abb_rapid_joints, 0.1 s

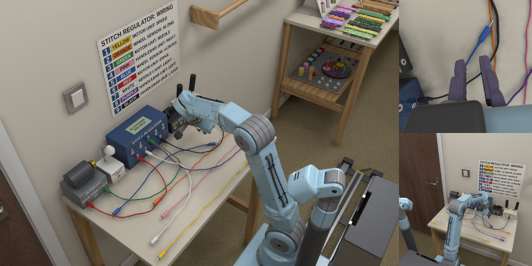R joints -7 18 -20 93 -41 77 63, 531 -145 945, 1 -41 -91, -100 -1 0, 18. Torso joints 310. Base. Camera -134 749 1939, 44 -59 -67, -80 -59 -1
MoveAbsJ [-7.0,18.1,-19.9,93.1,-40.9,77.5,63.3], vmax, fine, tool0;
g_MoveTo 17.7;
Set_torso [310.0];
Set_base [0.0,0.0,0.0];

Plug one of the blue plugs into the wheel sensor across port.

MoveAbsJ [-7.4,19.7,-21.6,92.0,-41.0,80.8,68.5], vmax, fine, tool0;
Set_base [0.0,-0.2,0.0];
